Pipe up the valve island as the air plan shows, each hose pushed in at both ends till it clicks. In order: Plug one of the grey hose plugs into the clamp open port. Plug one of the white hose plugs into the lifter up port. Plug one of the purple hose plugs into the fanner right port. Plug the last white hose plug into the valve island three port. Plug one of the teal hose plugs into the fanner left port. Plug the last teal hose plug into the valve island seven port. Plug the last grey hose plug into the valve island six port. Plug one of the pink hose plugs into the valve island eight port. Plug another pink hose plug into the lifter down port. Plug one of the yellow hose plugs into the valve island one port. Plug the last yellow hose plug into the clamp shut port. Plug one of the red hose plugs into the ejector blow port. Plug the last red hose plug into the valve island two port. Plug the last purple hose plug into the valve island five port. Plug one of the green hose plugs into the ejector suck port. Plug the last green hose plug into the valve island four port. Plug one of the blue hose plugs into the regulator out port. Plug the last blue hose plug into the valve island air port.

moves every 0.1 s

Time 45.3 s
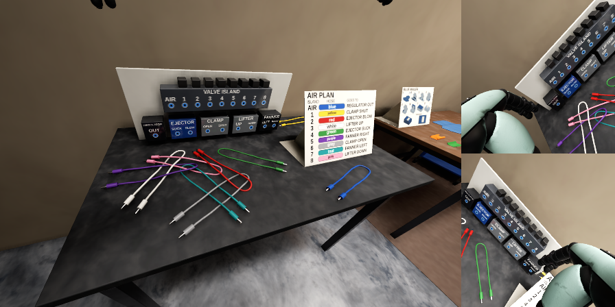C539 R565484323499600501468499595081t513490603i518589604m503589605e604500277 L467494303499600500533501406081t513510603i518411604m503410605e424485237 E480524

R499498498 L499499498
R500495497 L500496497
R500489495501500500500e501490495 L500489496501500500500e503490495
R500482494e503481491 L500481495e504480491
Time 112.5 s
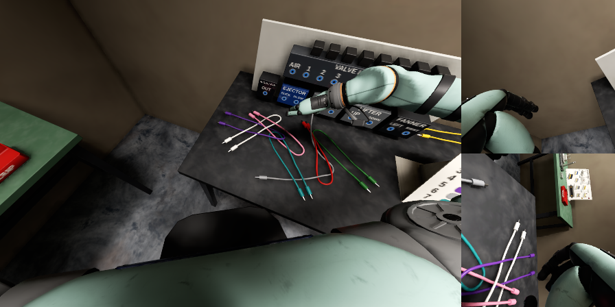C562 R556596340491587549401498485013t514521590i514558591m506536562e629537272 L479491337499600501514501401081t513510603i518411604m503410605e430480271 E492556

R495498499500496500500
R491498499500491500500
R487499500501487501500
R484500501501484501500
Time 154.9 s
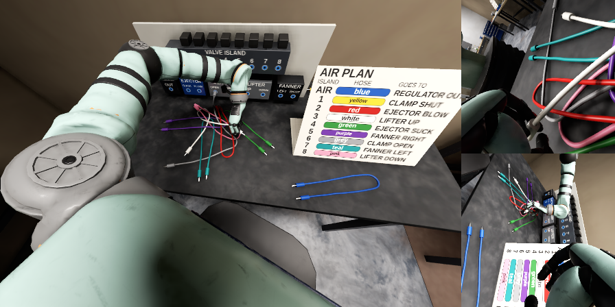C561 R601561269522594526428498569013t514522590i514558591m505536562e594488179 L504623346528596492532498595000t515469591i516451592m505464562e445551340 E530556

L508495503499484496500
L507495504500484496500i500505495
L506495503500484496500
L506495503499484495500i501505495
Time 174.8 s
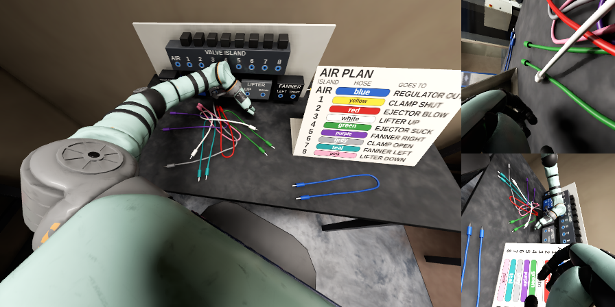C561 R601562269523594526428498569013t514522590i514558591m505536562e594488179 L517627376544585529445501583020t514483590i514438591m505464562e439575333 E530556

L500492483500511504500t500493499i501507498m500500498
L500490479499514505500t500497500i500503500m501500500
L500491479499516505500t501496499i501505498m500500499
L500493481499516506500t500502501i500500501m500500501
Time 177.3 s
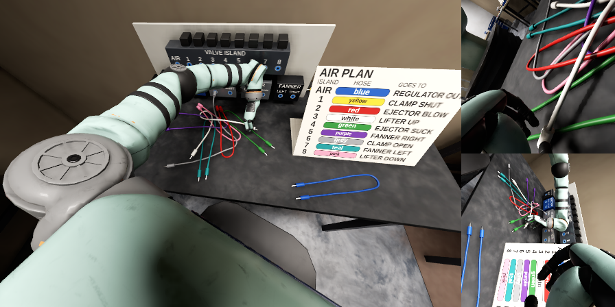C561 R601562269522594526428498569013t514522590i514558591m505536562e594488179 L518630355523597491532501595013t514479590i514442592m505464562e464563337 E530556

L499505499
L499504498
L500503498
L500502499
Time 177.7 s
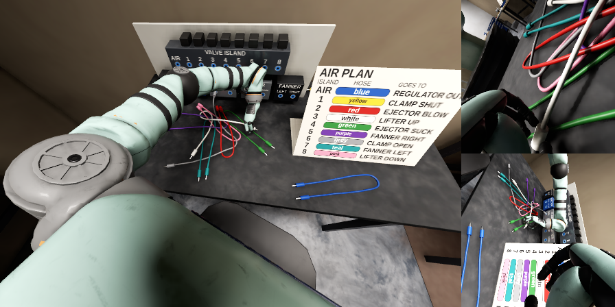C561 R601562269522594526428498569013t514522590i514558591m505536562e594488179 L518632355523597491532501595013t514479590i514442592m505464562e465565337 E530556

hold
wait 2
Lt501495500i501505500
hold
Lt500496500i500505500
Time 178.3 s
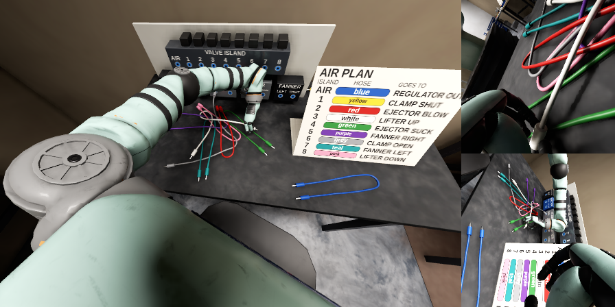C561 R601562269522594526428498569013t514522590i514558591m505536562e594488179 L518632355523597491532501595008t515476590i515445592m505464562e466565337 E530556

Li500505500
Lt500499500i501505500
Lt500498500i501505500
Lt500502500i500501500
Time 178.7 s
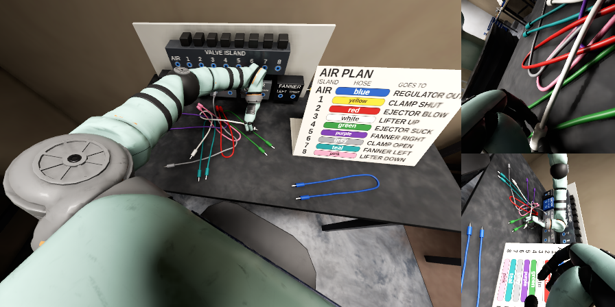C561 R601562269522594526428498569013t514522590i514558591m505536562e594488179 L518632355523597491532501595004t515474591i515450592m505464562e466565337 E530556

Lt500497498i500505497m500500499
Lt500493496i501508495m500500497
Lt501490496i502509495
Lm500500497
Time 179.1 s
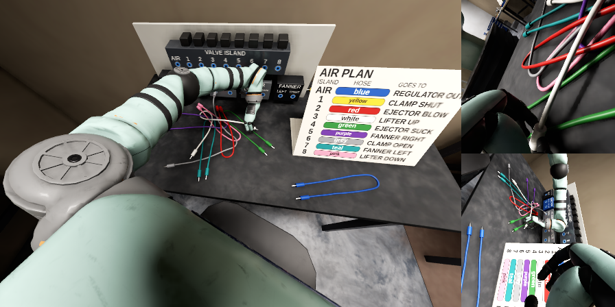C561 R601562269522594526428498569013t514522590i514558591m505536562e594488179 L518632355523597491532501595003t514473590i515452591m505464560e466565337 E530556

Lm500500497
Li501509496
Lm500500497
hold
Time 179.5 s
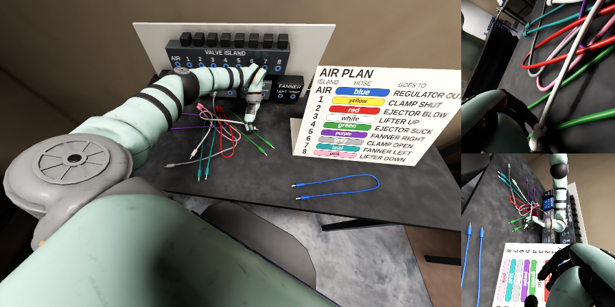C561 R601562269522594526428498569013t514522590i514558591m505536562e594488179 L518632355523597491532501595002t515473590i515452591m505464557e466565337 E530556

hold
L499498499t501491496m500500498
L499496499
L498491500500496499500
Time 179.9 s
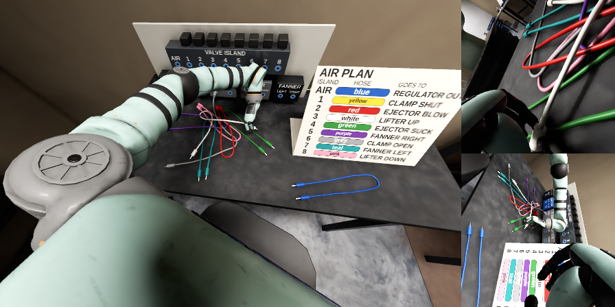C561 R601562269522594526428498569013t514522590i514558591m505536562e594488179 L518632355524597492531501595002t515473590i515452592m505464554e465565337 E530556

L497487500499491498500i502510495m500499499
L496486501499487497500
L495487502500484497500
L496489502500483497500
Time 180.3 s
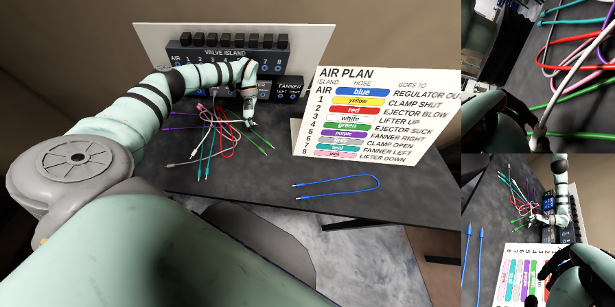C561 R601562269522594526428498569013t514522590i514558591m505536562e594488179 L517626356528596497510500599003t515473590i515452592m505463553e456564338 E530556

L497492503500483497500
L498494504500482497500
L499495505500482497500
L499495506500482497500
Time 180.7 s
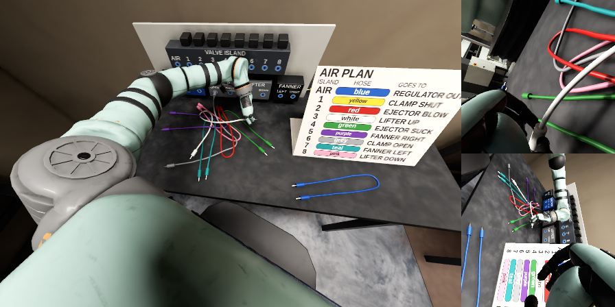C561 R601562269522594526428498569013t514522590i514558591m505536562e594488179 L516624359532595506483500599003t514473590i515452592m505463553e446566337 E530556

L499496506500482497500
L499497506501483497500
L499497507501483497500
L499497507500482497500
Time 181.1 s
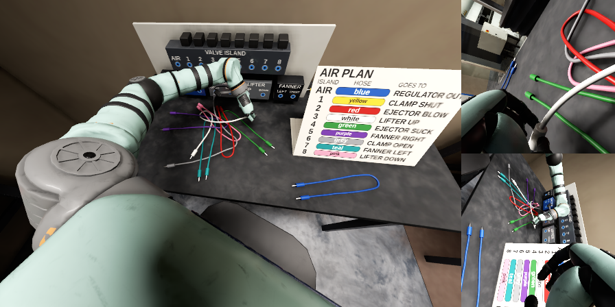C561 R601562269522594526428498569013t514522590i514558591m505536562e594488179 L516623362533593515457500590003t514473590i515452592m505463553e439569335 E530556

L498497507500482498500
L498497508501483498500
L499498508502483498500
L498498508502482498500
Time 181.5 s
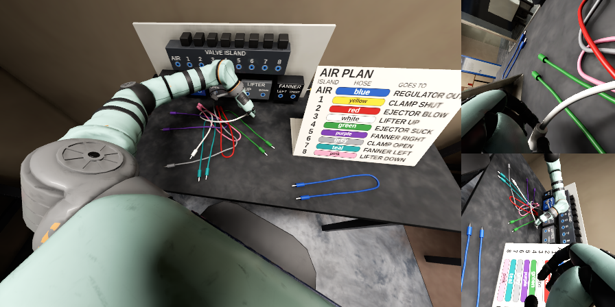C561 R601562269522594526428498569013t514522590i514558591m505536562e594488179 L516623366529592526434500575003t514473590i515453592m505463553e432571333 E530556

L497497509501482499500
L498497510501482499500e492506495
L498498510502482499500
L498498511502483499500
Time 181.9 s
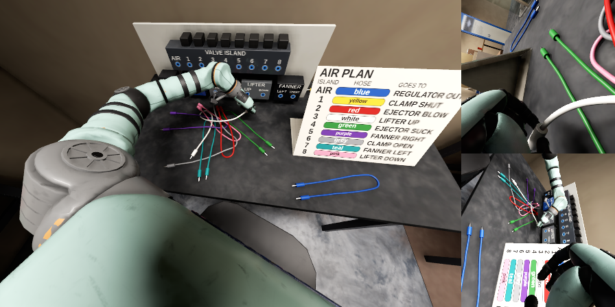C561 R601562269522594526428498569013t514522590i514558591m505536562e594488179 L514622372522591535416500554003t514473590i516453592m505463553e428573331 E530556

L497498513501483499500
L497498514501482499500
L498498515502482499500
L499498517501484499500
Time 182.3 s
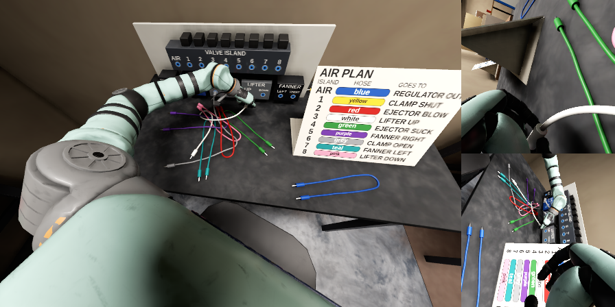C561 R601562269523594526428498569013t514522590i514558591m505536562e594488179 L513622379513590541404501529002t514473590i516453592m505463553e427574330 E530556

L499498517500486500500
L500499515501489500500i502507496m500499499
L500499511501492500500t503490496i502508495
L499498506
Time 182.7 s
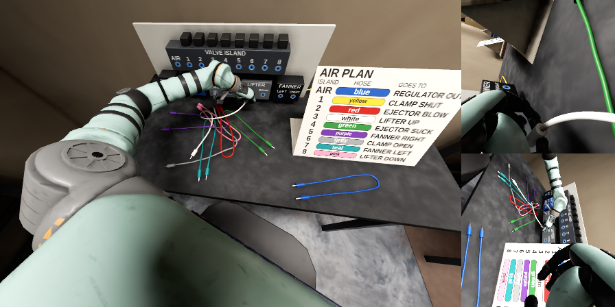C561 R601562269523594526428498569013t514522590i514558591m505536562e594488179 L513622385507590542401501515002t514472590i518453591m505462553e429574331 E530556

hold
L500498499
Lt503494498i498506497
Lt503496499i498504499
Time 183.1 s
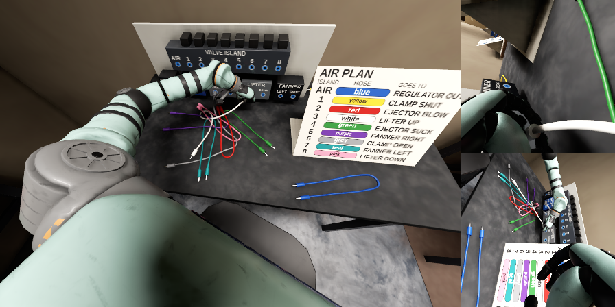C561 R601562269523594526428498569013t514522590i514558591m505536562e594488179 L513622385507590542401501515000t516469589i517457589m505461552e429574331 E530556

Lt500498500i499501501m500501501
Lt499497499i500503499
Lt500495498i501504498
Lt500494498i501505498
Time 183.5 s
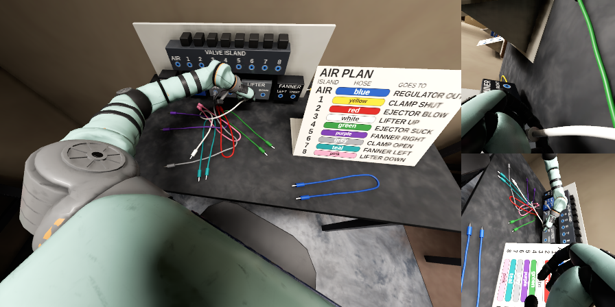C561 R601562269523594526428498569013t514522590i514558591m505536562e594488179 L513622385507590542401501515000t515468590i517459590m505462553e429574331 E530556

hold
Lt500494498
Lt500493497i500505497
hold
